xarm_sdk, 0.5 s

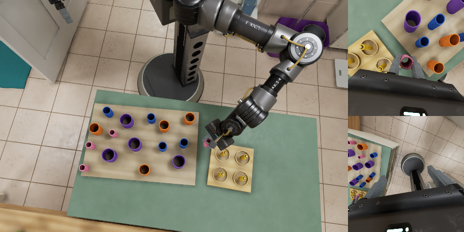R 453 60 428, 0 0 -100, 0 -100 0, 110. L 141 667 141, 39 4 -92, 14 -99 1, 27. Camera 363 748 1101, -14 -25 -96, -91 41 3
right.set_servo_cartesian([452.8, 59.6, 427.7, 180.0, 0.0, 0.0])
right.set_gripper_position(850)
left.set_servo_cartesian([141.4, 666.6, 141.3, 179.2, -22.9, 8.2])
left.set_gripper_position(210)

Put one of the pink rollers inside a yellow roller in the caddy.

right.set_servo_cartesian([452.9, 59.5, 427.5, 180.0, 0.0, 0.0])
left.set_servo_cartesian([108.1, 739.2, 139.8, 179.5, -22.8, 29.8])
left.set_gripper_position(140)
